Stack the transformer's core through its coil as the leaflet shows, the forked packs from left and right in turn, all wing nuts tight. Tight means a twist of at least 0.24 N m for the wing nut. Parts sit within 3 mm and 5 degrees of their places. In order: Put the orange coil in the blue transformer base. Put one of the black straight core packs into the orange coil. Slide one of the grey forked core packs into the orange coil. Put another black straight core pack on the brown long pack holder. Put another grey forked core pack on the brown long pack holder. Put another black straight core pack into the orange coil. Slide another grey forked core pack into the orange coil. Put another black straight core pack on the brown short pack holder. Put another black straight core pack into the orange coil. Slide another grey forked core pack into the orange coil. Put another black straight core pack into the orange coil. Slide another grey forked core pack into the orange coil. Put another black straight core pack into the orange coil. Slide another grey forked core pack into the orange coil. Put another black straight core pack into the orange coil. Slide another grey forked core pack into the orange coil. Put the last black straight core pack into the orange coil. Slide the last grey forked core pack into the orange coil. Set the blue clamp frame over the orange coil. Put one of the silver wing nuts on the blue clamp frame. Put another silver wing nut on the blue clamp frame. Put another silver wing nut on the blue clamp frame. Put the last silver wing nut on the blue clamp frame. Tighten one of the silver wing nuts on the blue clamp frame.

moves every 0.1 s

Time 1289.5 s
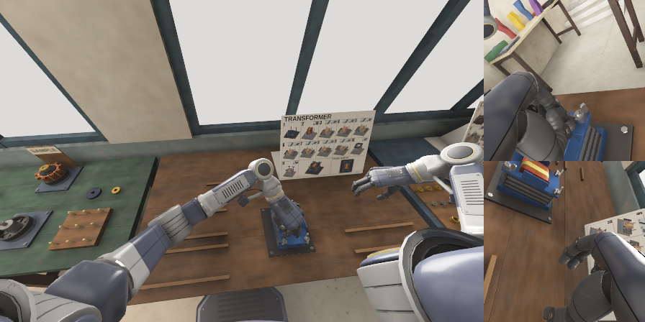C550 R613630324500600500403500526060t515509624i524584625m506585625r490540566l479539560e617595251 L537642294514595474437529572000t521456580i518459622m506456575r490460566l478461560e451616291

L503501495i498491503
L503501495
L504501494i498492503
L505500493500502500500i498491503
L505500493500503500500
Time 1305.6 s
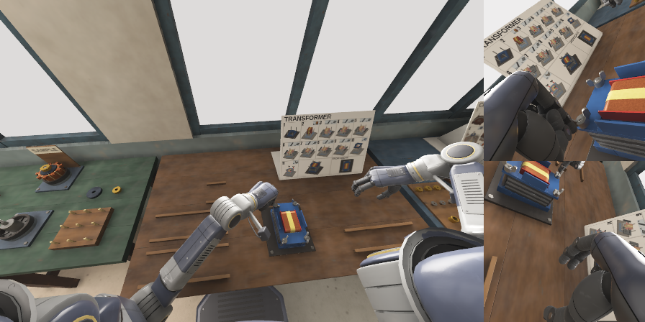C549 R614632320500600500403500526060t515509624i524584625m506585625r490540566l479539560e618597248 L529643320534592522433540438000t521457581i519463620m506456575r490460566l478461560e443638244

Li495470509
Li495468509
Li494466509
Li494463509
Li494462509
L501503503i494461508
L498503500i494460508
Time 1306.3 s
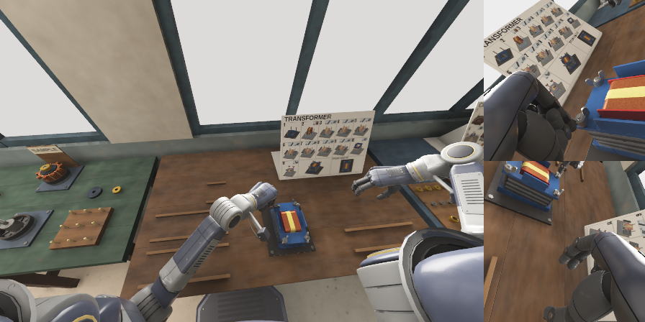C549 R614632321500600500403500526060t515509624i524584625m506585625r490540566l479539560e619598248 L529643319534592522433540438000t521456581i518459622m506456575r490460566l478461560e443638244

L496503498i494461507
L494503497i494462505
L496501499i495465504
L498498502
L500493504i496470502
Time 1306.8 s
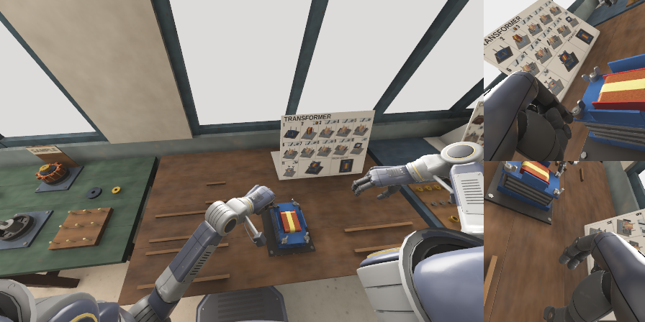C549 R613630325500600500403500526060t515509624i524584625m506585625r490540566l479539560e618595252 L525641320533592521433539437000t521456580i516446626m506456575r490460566l478461560e443636241

L501488504i496474502
L498484505i497475502
L494482506502501499500i497476502
L489486504501503500500i500502500
L483486503501504500500i502519497
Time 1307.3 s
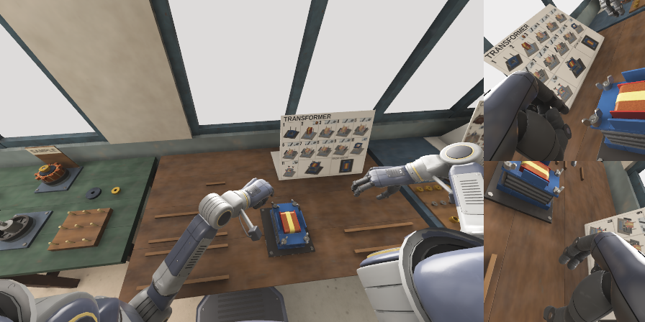C550 R613631325500600499403500526060t515509624i524584625m506585625r490540566l479539560e617595251 L522633322534591522431540439000t521456580i514432628m506456575r490460566l478461560e441636245

L477484503501506500500i503521496
L472484504501507500500i502515497
L470486506501507501500i501507498
L470487507502508501500
L470487507502508501500
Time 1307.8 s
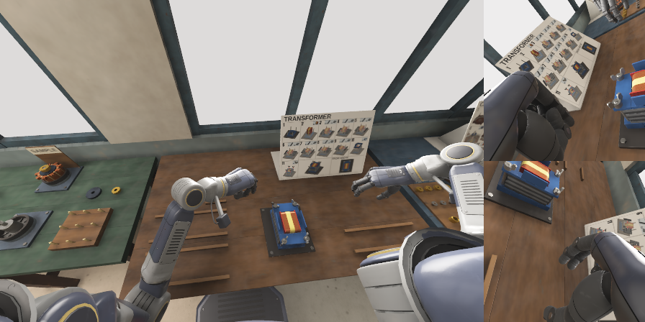C550 R613630325500600500403500526060t515509624i524584625m506585625r490540566l479539560e617595251 L507625326536591520423541451000t521456580i517452624m506456575r490460566l478461560e440636249

L470487507501507501500i500501500
L474489506501507500500i500502500
L478491504501506500500i500501500
L483492503501504501500
L487494502500503501500i500499500e490496512
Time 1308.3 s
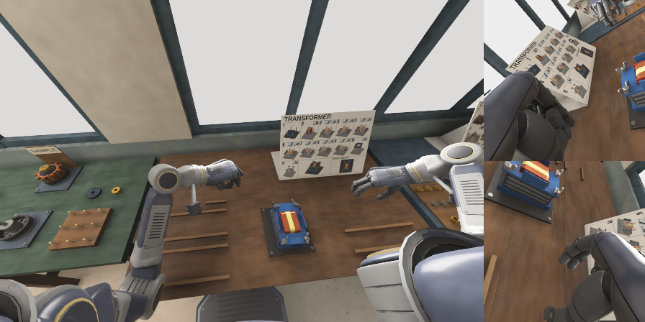C550 R613630325500600500403500526060t515509624i524584625m506585625r490540566l479539560e617595251 L495619329537591518418541460000t521456580i517453624m506456575r490460566l478461560e436634256

L493497501500502500500e492497509
hold
L499501499
Li500498501
hold
Lt500499503i499494502m500500501
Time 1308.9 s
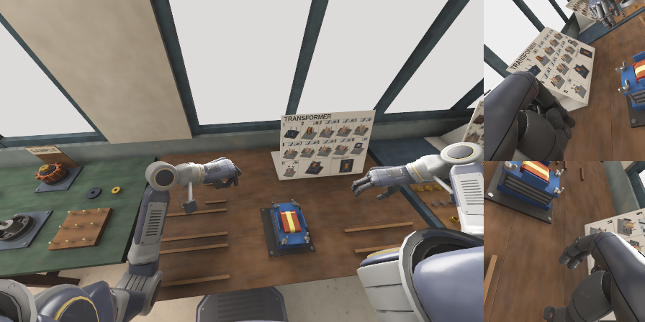C550 R613630325500600500403500526060t515509624i524584625m506585625r490540566l479539560e617595251 L494618329537591518418541461000t521456580i518453624m506456575r490460566l478461560e434633258

Lt498503522i499482504m500498515r500501508l500501502
Lt496524540i500462504m499486536r499494532l501501519
Lt495547538i502454500m498455546r497471552l498484542
Lt496549521i504458496m498441533r499442546l493451544
Lt498533505m499452514r499440523l492439524
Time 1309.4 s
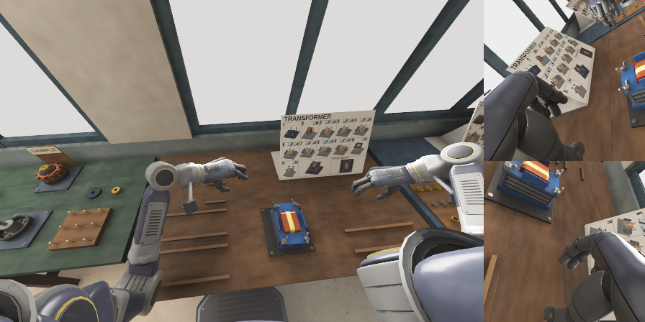C550 R613630325500600500403500526060t515509624i524584625m506585625r490540566l479539560e617595251 L494618329537591518418541461068t516496625i519408628m504418624r490434619l475446603e434633258

Lt499516499r498461503l496453501
Li501494498r499484498l501480494
Lt500503499r500494499l501490495
hold
hold
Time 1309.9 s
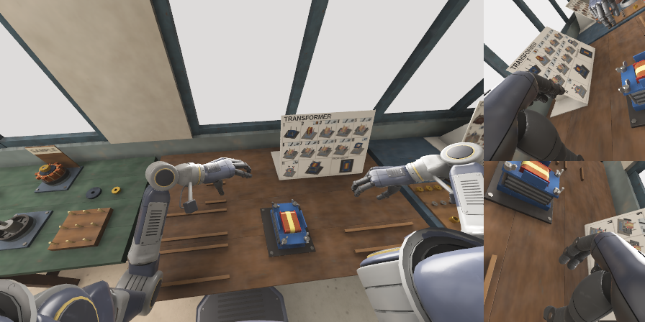C550 R613630325500600500403500526060t515509624i524584625m506585625r490540566l479539560e617595251 L494618329537591518418541461096t515512623i521398625m504394625r488393622l472396603e434633258

hold
hold
hold
hold
hold
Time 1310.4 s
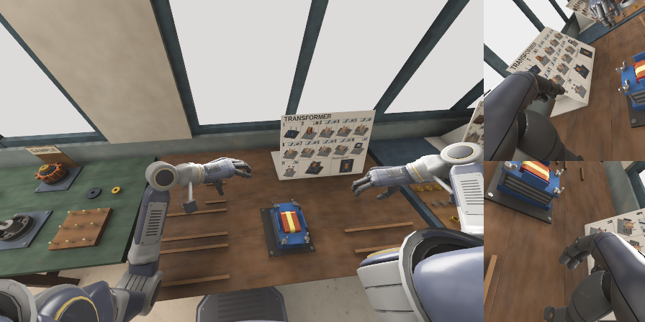C550 R613630325500600500403500526060t515509624i524584625m506585625r490540566l479539560e617595251 L494618329537591518418541461096t515512623i521398625m504394625r488393622l471395602e434633258

hold
hold
hold
hold
hold
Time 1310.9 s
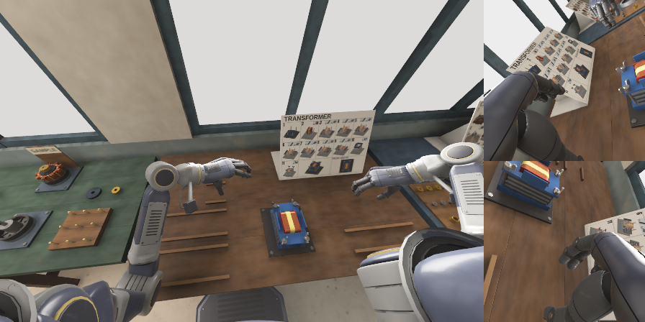C550 R613630325500600500403500526060t515509624i524584625m506585625r490540566l479539560e617595251 L494618329537591518418541461096t515512623i521398625m504394625r488393622l471395602e434633258

done
